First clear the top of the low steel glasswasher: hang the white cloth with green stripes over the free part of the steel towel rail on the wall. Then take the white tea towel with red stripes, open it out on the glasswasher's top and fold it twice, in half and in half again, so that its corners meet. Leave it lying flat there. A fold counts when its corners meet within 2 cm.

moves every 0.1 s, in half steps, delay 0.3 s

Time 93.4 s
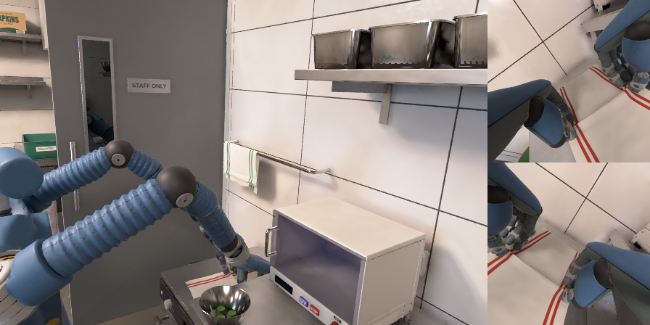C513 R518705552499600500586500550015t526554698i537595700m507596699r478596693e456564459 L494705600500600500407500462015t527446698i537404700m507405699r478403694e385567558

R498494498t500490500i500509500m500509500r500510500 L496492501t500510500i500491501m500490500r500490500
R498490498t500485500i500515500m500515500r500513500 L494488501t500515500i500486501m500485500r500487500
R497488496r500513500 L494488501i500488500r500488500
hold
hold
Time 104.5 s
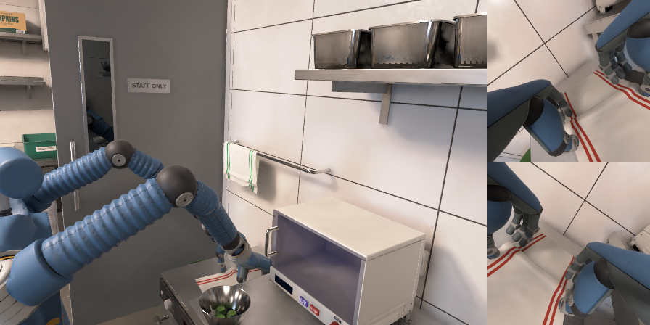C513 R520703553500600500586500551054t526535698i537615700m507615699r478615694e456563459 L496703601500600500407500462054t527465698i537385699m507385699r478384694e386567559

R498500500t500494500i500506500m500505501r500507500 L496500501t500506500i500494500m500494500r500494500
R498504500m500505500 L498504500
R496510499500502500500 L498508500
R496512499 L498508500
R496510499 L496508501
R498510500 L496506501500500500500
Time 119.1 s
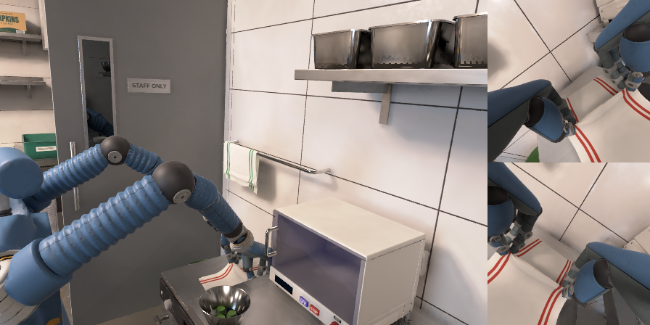C513 R521693554500600500587501550000t527563698i538584700m507580700r478580694e455560455 L497693601500600499408499461000t527437698i539415701m507418699r478419694e383562555

R498424513506498489500 L497424515506500489500e480472512
R500416520508496488500 L498414521506500489500e480472510
R507414533508494488500 L502412532506498489500e482476512
R511416543508494488500 L504414540504496487500e484482513
R516418552508492488500 L505420548504494487500e487488515
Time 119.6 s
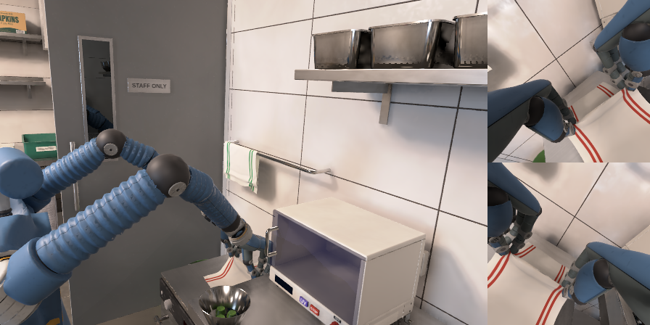C513 R522681556505600503586494551000t527563698i538584700m507580700r478580694e450552453 L497682603506600503408507462000t527437698i539415701m507418699r478419694e377553556

R517418556507492486500 L506420552506494487500
R520418557507490486500 L509418553506494487500
R518420558510490488500 L509418553506494487500
R518426551510492488500 L506426550506494489500
R515436546508492490500 L504436542506494491500
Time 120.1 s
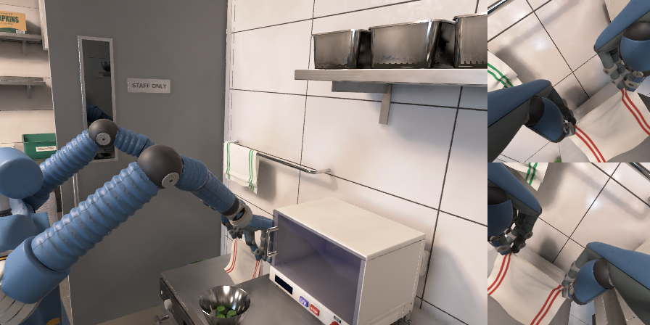C513 R526663567514599509582483555000t527563698i538584700m507580700r478580694e447549454 L500663612516598508411518459000t527436698i539415701m507418699r478419694e371547558

R511452535506494491500 L502450532504494491500
R507466523 L500466520
R502480512 L498484511
R499490504504500497500
L496496501502500500500
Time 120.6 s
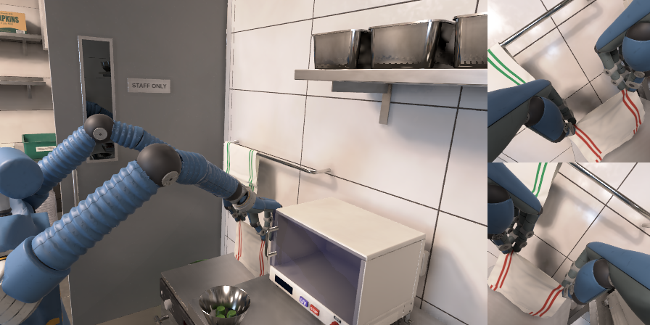C513 R531648578521597515577474559000t527563698i538584700m507580700r478580694e446549455 L502648623524596512414527456000t527436698i539415701m507418699r478419694e368544559

hold
hold
hold
hold
hold
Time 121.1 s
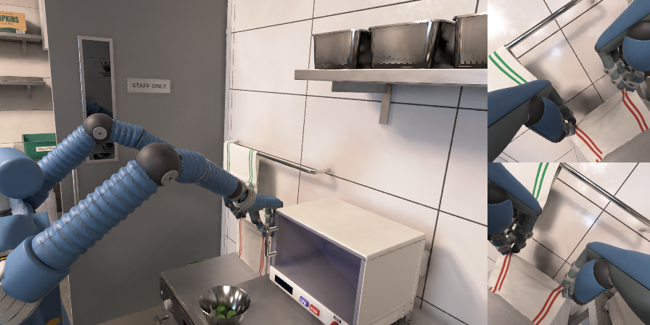C513 R531647579522596517576473559000t527563698i538584700m507580700r478580694e446549455 L502647623524596513415527456000t527436698i539415701m507418699r478419694e368543559

R496500499
hold
hold
hold
hold
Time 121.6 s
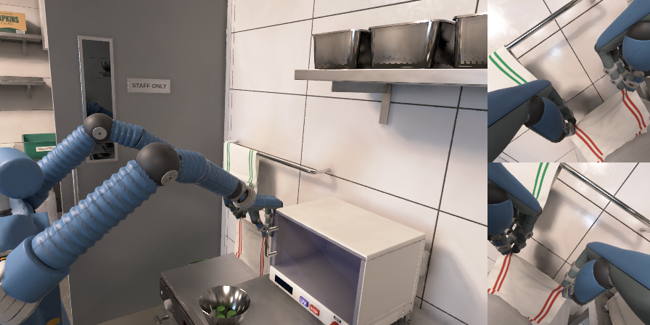C513 R531647579522596517576473559000t527563698i538584700m507580700r478580694e446549456 L502647623524596513415527456000t527436698i539415701m507418699r478419694e368543559

hold
hold
hold
hold
hold
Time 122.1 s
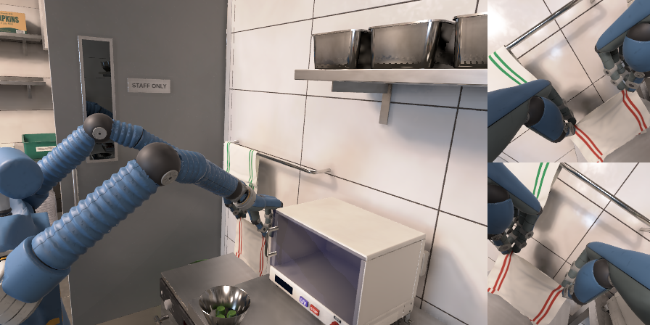C513 R531648579522596517576473559000t527564698i538584700m507580700r478580694e446549456 L502647623524596513415527456000t527436698i539415701m507418699r478419694e368543559

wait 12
R489502496 L489502496500500498500
R480510490 L480510492
R463522479502500498500 L464524481501500496500
R449532469503500495500 L451532471
R433542458503500495500 L435542460501498496500
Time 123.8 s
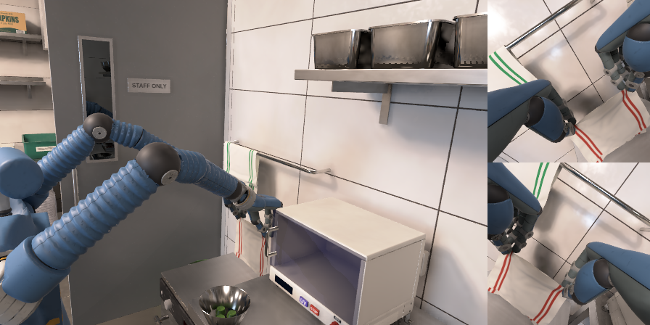C513 R530649578522596517576473559000t527564698i538584700m507580700r478580694e445548455 L501648623524596513415528456000t527436698i539415701m507418699r478419694e367543559

R423546450503500495500 L424544454501498496500
R418550445501500496500e533518449 L416546449501500496500
R418552445502500498500e539526449 L416550447501502496500
R420560447502498498500e539532460 L419556451501502496500
R425566450504498497500e539538470 L424564454501500496500
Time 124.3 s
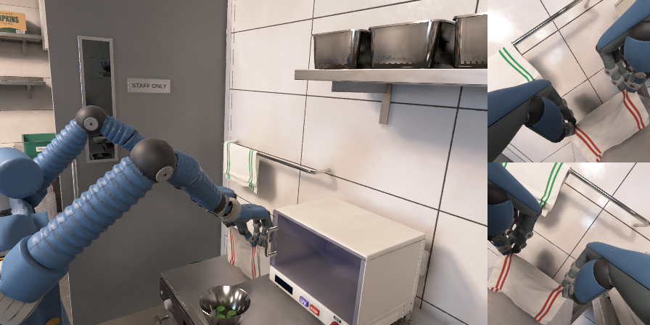C513 R516657569527594520575466557000t527564698i538584700m507580700r478580694e446546446 L487657614530594516417534456000t527436698i539415701m507418699r478419694e359536562

R427574451503498495500e541546482 L428570455501500496500
R430576455503500495500e543554491 L430576457501500496500
R432580456503500495500 L431578459501502494500
R432580456503500495500 L431580459503502493500
R432580456503500495500 L433580458503500493500
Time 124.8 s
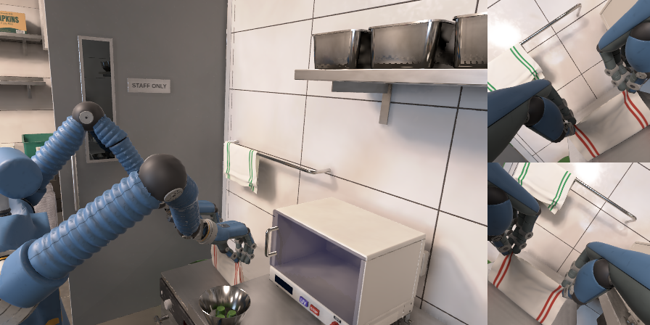C513 R497673558533591526572458555000t527563698i538584700m507580700r478580694e455554437 L469673602537591520420542457000t527436698i539415701m507418699r478419694e356535568

R432580456503500493500 L433580458503500493500e553556520
R436576458503500493500 L435576460503500493500e557560519
R439572459503500493500 L438570463503500493500
R446562464503500493500e529568533 L444562464503500493500e553566520
R448554465503500493500 L449554467503500493500e544570544
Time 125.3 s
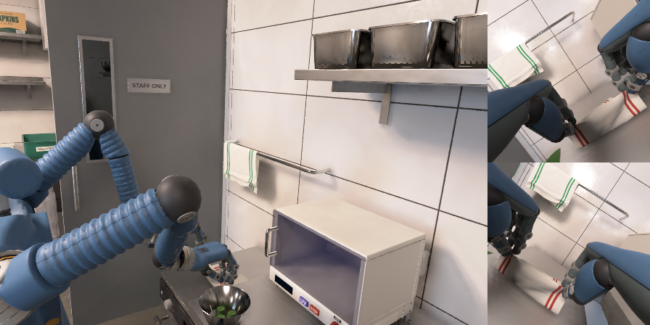C513 R484688549539587530569451553000t527563698i538584700m507580700r478580694e463568440 L456688593544587523423549459000t527436698i539415701m507418699r478419694e366545572

R455544470503502493500 L453546471503500495500e537566544
R460536473503502493500t503533487m501492495r500501500 L456538476503500495500t503469488i497520492
R467530478501502496500t502522491i499490495m500499497r500506500 L465528480503502495500t502479492i497512495m500501498r500495500
R474522481499500496500t500501497i499508500m500512499r500515500 L472522483501502496500t501500498i498495499m500489500r500485500
R483512487500500498500t499486499i499512499m500514499r501512500 L484512491t500514500i498486500m500486500r501488499
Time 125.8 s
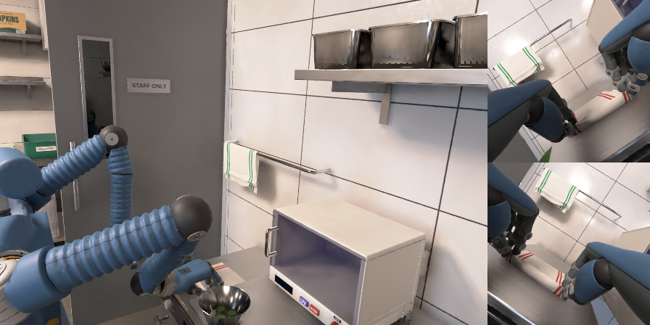C513 R473699542544583535566444550000t527563698i538584700m507580700r478580694e469581447 L445699586549583526427556461000t527436698i539415701m507418699r478419694e376559577

Rt500482501i499517501m500517501r500516500 L489504496t501518501i499480501m500483501r500485500
R495500497t500484502i500512500m500513501r500510500 Lt500516501i500487500m500488501r500490500
R497496496t500494501i500505500m500507501 L496494499t500506500i500496499m500495500
R493492495 L493492497
R488490492496500501500 L489490494498500502500
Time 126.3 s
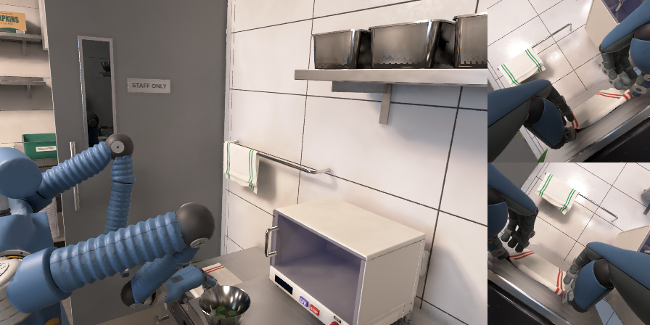C513 R469702540545582536565442550025t526549698i537602700m507600699r478601694e470586450 L441702584551582526428558462027t527451698i537397701m507399700r478400693e380564577

R480486490496500503500 L479488488499500504500i500501500
R475480487495498505500t500501500 L475482485497500507500t500499500
R476466484493494507500 L473466489496506509500
R486448482490488510500e481428426 L477448496494512511500
R500426488490480510500e471402387 L487426509494520513500
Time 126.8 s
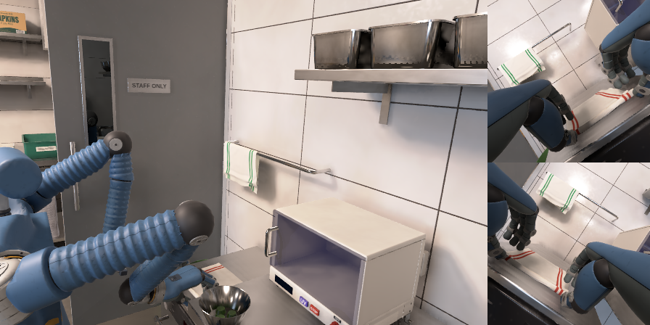C513 R466700538544583534566445551029t526547698i537602700m507602700r478603694e469583449 L438700582549583525426555462029t527453698i537398700m507398699r478397693e378560576

R511410492488474511500e457390358 L495410515494526513500
R520400496490470510500e445392348 L503400524494530513500
R524400497490470510500 L505400525494530513500
R522414498494476509500 L505416525496524509500
R516436499497482507500 L504438520497518507500
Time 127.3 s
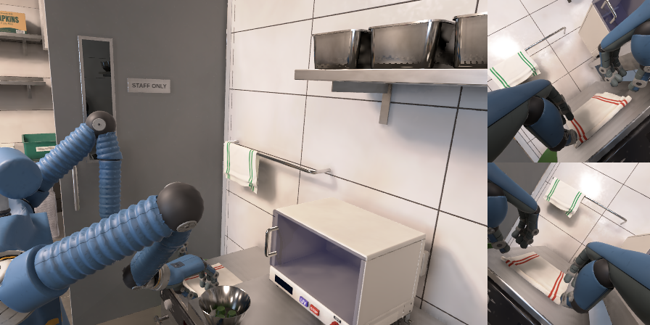C513 R467684535530590533559455567028t526548698i537602700m507602700r478603694e461562425 L436683583543589513414545474028t527452698i537399700m507398699r478397693e355538581

R508462498 L500464512
hold
R500494500502500498500
hold
hold
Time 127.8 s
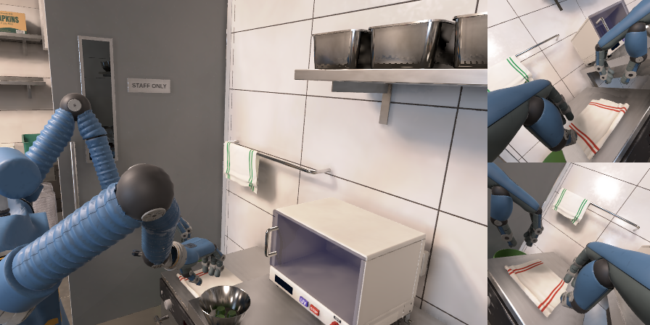C513 R469673535523592533553460575028t526548698i537602700m507602700r478603694e452551408 L436673586539592507410540483028t527452698i537399700m507398699r478397693e335528587

hold
hold
L498498500
hold
L500498500
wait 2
R498496500
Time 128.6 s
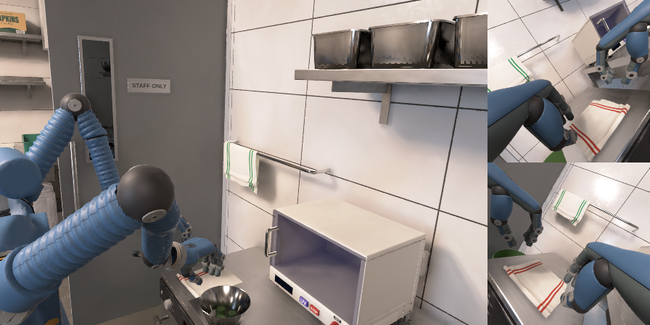C513 R469673535524591534552459575028t526548698i537602700m507602700r478603694e452551408 L437673586540591508410541483028t527452698i537399700m507398699r478397693e335528587

hold
R498498500498500500500 L500498498500502500500
R498500502496502503500 L511500496500506500500
R499504504495504503500 L529504490500510500500
R497508507493506505500 L550508484500516502500
R498512509491508508500 L570512474501522504500
R498516511488510511500 L589514468501528504500
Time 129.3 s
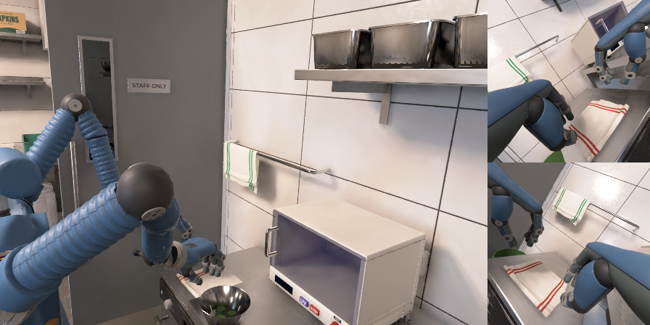C513 R469674535523592532554461575028t526548698i537602700m507602700r478603694e451550410 L439674585540591507410541486028t527452698i537399700m507398699r478397693e336529588

R498518513486510511500 L601516464500532502500
R496518513486510511500 L607516462498534502500
R496518513486510511500 L608516460498534500500
R498520511486512511500 L608516460498534500500
R498520513484512511500 L608516460500534498500
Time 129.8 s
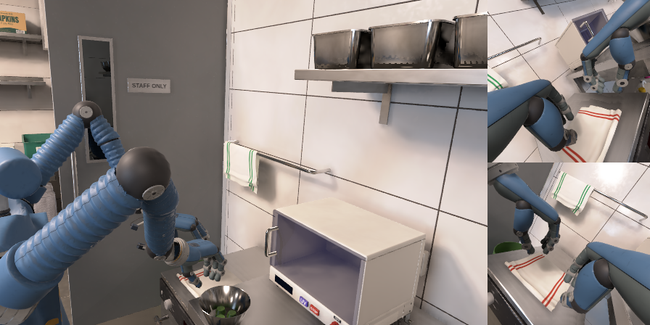C513 R469679537516596522562473574028t526548698i537602700m507602700r478603694e447543423 L459679577536593499407536506028t527452698i537399700m507398699r478397693e345539596

R498522511484512511500e467478582 L608516460500532498500
R498518513486510511500e467482580 L605516463497532496500
R498516511488510511500 L595514467497528496500
R498514511489508508500 L585514475497524495500
R498516509489508508500 L581516476497522495500e540676559
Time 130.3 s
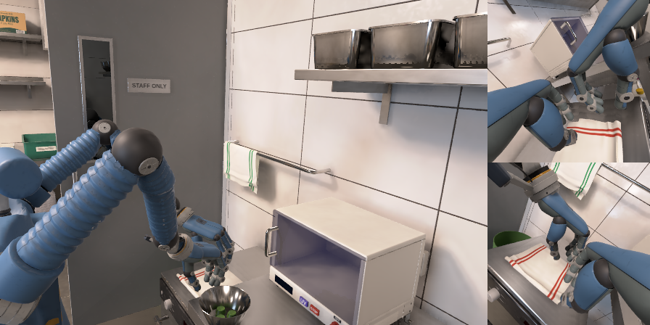C513 R469685539507599509571489570028t526548698i537602700m507602700r478603694e438537440 L484684566528595490410530532028t527452698i537399700m507398699r478397693e356562613

R500522508488510511500 L580524474497524496500e551678531
R502528510486510513500 L578534472497524496500e558672505
R506530511486510513500 L566544473500522498500e558656484
R504530509486510513500 L550548476500518498500e550632474
R504526507490508510500 L535544479500514498500e541602469
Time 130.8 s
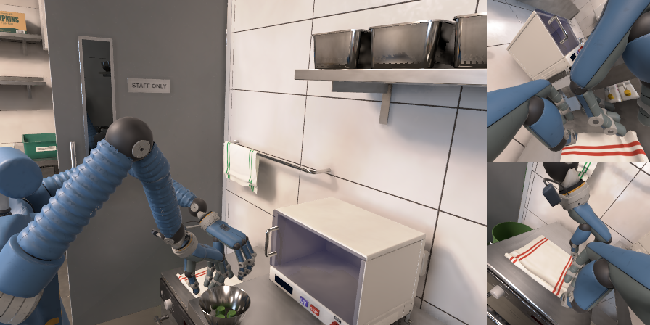C513 R469691540497600499576503565028t526548698i537602700m507602700r478603694e427533458 L503689560522596485418527551028t527452698i537399700m507398699r478397693e367596622

R502516510491506506500 L525536483499510496500
R504508507495504503500 L518526488501506496500
R501504506496504501500e434534587 L510518490502504498500
R500502502e472524544
Re492516522
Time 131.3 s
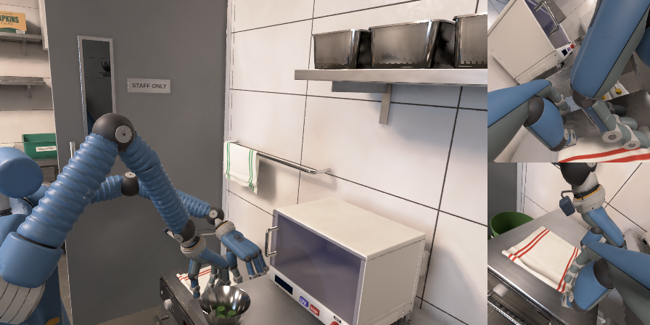C513 R469697542487599491578516560028t526548698i537602700m507602700r478603694e405536487 L512699556519597483425525561028t527452698i537399700m507398699r478397693e376616616

Re501512514 L499496496
R498498498500500498500e503512514
Re503512514
hold
R499498496
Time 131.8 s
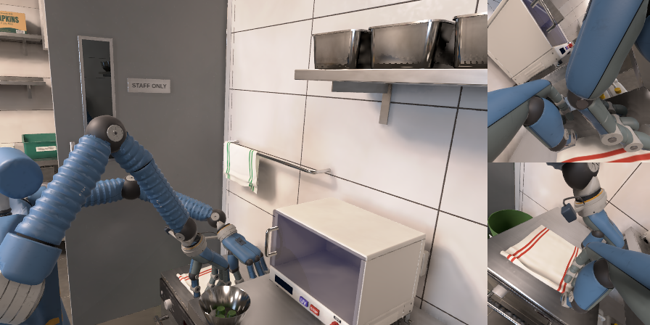C513 R470697543487599490579516559028t526548698i537602700m507602700r478603694e401537490 L513700555519597483425526561028t527452698i537399700m507398699r478397693e377617615

hold
hold
hold
R497498496
L498496498
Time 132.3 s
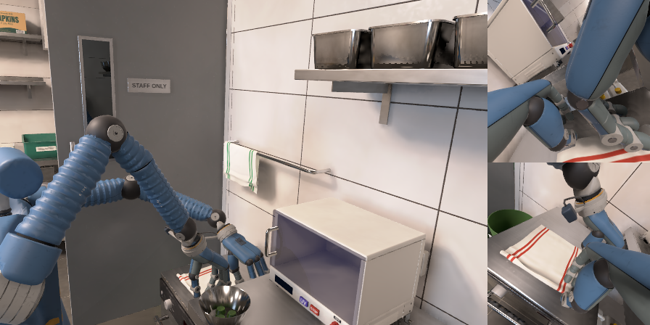C513 R470697542487599490579516559028t526548698i537602700m507602700r478603694e401537490 L513701555519597483425526561028t527452698i537399700m507398699r478397693e377617615

hold
hold
R500502498
R500510498 L498502498
R497522496 L497510496
R497532496 L497518496
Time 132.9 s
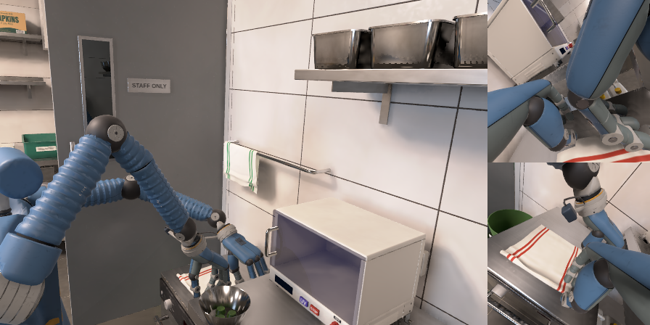C513 R470697542487599490579516559028t526548698i537602700m507602700r478603694e402537489 L513700555519597483425526561028t527452698i537399700m507398699r478397693e377617615

R497536496 L497520496502500498500
R498532498502500500500 L495518497
R498520498 L495514497
R498510498 L495510497
L497506496t500502501
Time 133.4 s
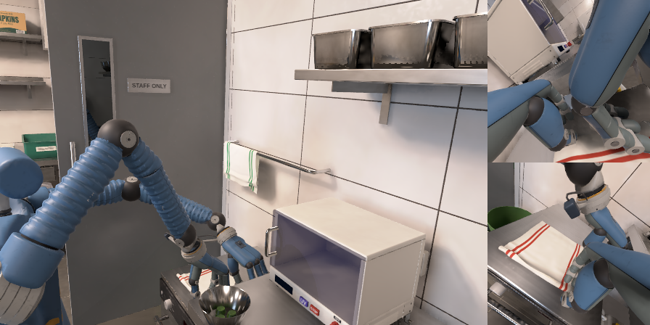C513 R470704542487599490579516559028t526548698i537602700m507602700r478603694e415540484 L513704555520597484425526561027t527451698i537399700m507398699r478397693e377619615

L497504496t500503501
R495502497i500503501 L497502496
Lt500504501
hold
Lt500504501
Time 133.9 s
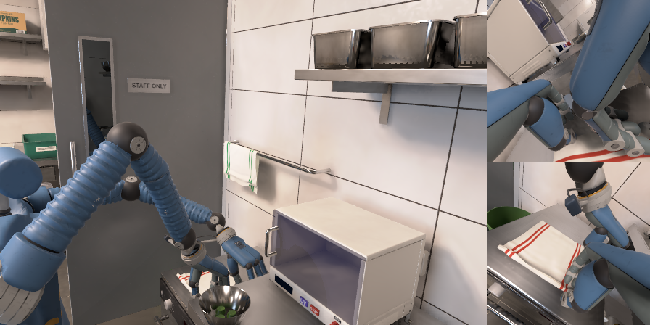C513 R470705542488599491579515559026t526548698i537600699m507601699r478603694e420540481 L513704555520597484425526562026t526451698i537399700m507398699r478397693e378619614

Ri501504502m499501501 Lt500504501
hold
Lt500504501
Ri500505501m500501500
Lt501505501
R491504496498502500500
R487502494498504500500
R480502492498506500500i500505501m501501500
R478502490500506500500m501500500
R476502491500506500500
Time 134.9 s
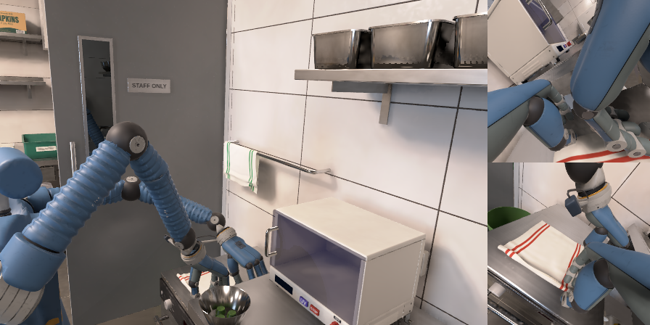C513 R469704542488599491580515558028t526548698i537602700m507602700r478603694e418540481 L513704554520597484425526562027t526451698i537399700m507398699r478397693e377619614

R475504489498506502500i500501500m500499500
R473504489498506502500i500499499
R476504491498506502500 Lt501505501
R480504490i501498499
R486502491498504502500i501498500 Lt501506501
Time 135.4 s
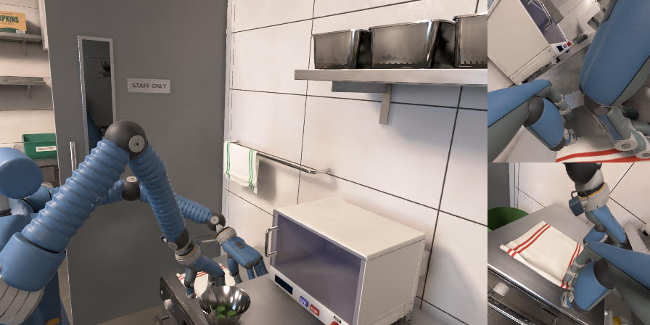C513 R465704541488599492583515554030t526548698i537605700m507602700r478603694e418538479 L513704554520597484425526562027t526452698i537399700m507398699r478397693e377619614

Ri500498500
Ri500498500
Ri499498500 Lt500505501
Ri500498500
Ri500498500
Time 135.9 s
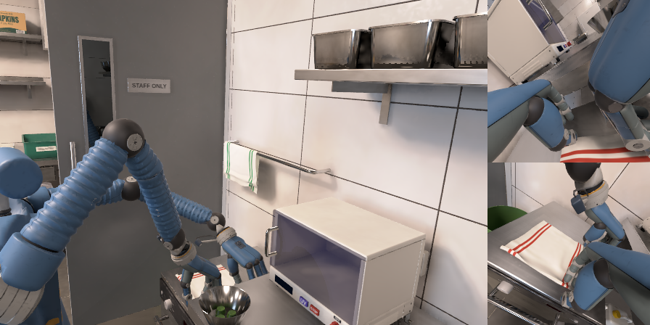C513 R463704540487599492585515551028t526548698i537603700m507602700r478603694e417538479 L513704554520597484425526561028t527453698i537399700m507398699r478397693e377619614

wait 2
R493502497
R491502496 Lt499504501
R487502494500502500500
R482502491500504500500
R480502490498506500500i499499500
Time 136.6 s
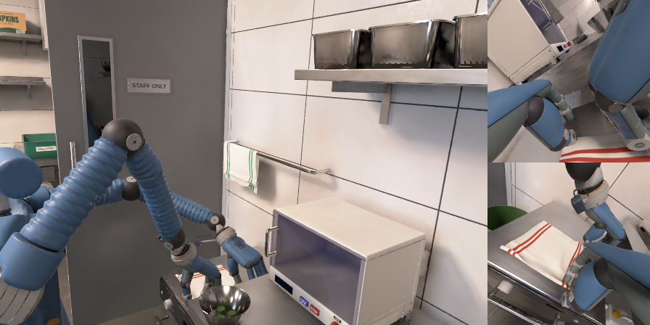C513 R463704540487599492585515551028t526548698i537602700m507602700r478603694e417538480 L513704554520597484425526561028t527453698i537399700m507398699r478397693e377619614

R477502488498506502500m499500500
R478502490498506502500i499499499
R477502488498506502500i500499499
R480502490498506500500
R482502489500506500500m501500500
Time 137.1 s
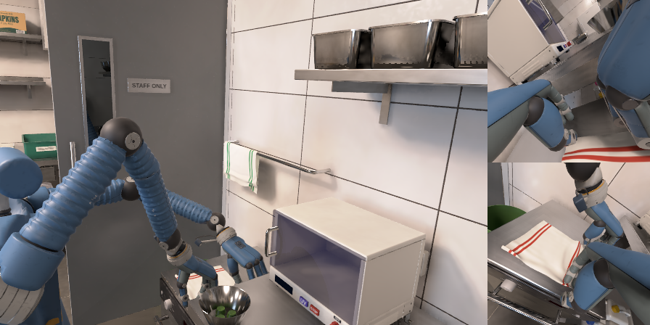C513 R459704538487599493587515548027t526548698i536601700m507602700r478603694e416537479 L513704554520597484425526561028t527452698i537399700m507398699r478397693e377619614

R486502493
R493502495500502502500 Lt499504501
Ri501500501
hold
Ri501501501
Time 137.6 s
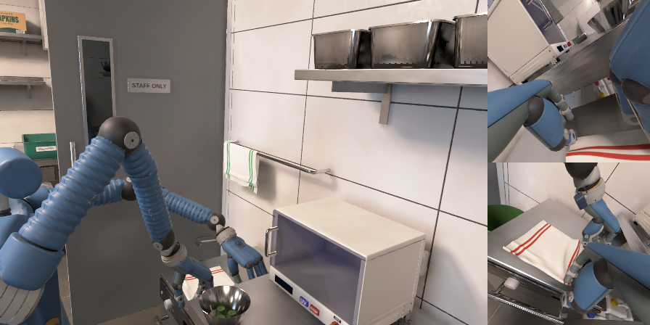C513 R456705537487599494588514544027t526548698i536601699m507602700r478603694e415536479 L513704554520597484425526561028t527452698i537399700m507398699r478397693e377619614

R495502497
Ri500502500
R495500497 L496502499
R498498498 L498498498
R498490498 L498488498
